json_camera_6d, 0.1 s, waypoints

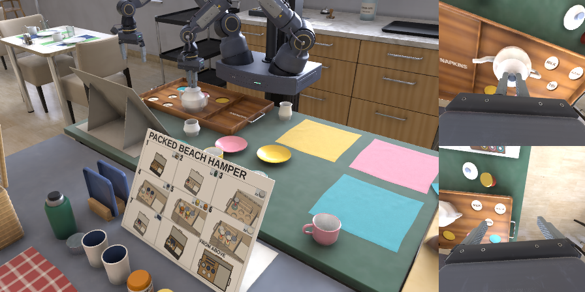R -407 -418 1691, 3 86 51, -87 -22 43, 110. L -122 -279 1608, 3 86 51, -89 -20 40, 17. Base. Camera 711, -3 -86 -51
{"right": {"position": [-0.407, -0.418, 1.691], "rotation": [-0.486, 0.456, -0.745, -0.873, -0.221, 0.435], "gripper": 0.110}, "left": {"position": [-0.122, -0.279, 1.608], "rotation": [-0.447, 0.469, -0.762, -0.894, -0.203, 0.399], "gripper": 0.017}, "base": [0.000, 0.000, 0.000]}

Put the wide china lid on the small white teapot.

{"right": {"position": [-0.406, -0.418, 1.690], "rotation": [-0.487, 0.448, -0.749, -0.873, -0.223, 0.434], "gripper": 0.110}, "left": {"position": [-0.122, -0.279, 1.608], "rotation": [-0.453, 0.467, -0.759, -0.891, -0.214, 0.400], "gripper": 0.036}, "base": [0.001, 0.000, 0.000]}
